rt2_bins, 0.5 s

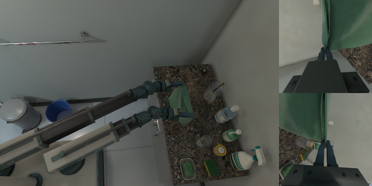R 213 -851 1124, -6 -95 -30, 1 -30 95, 6. L 426 -837 1124, 21 -93 -30, -2 30 -95, 6. Camera -75 -443 2075, 43 -12 -90, -11 -99 7

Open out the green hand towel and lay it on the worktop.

0 143 115 130 124 129 150 240 138 132 130 124 132 137 240
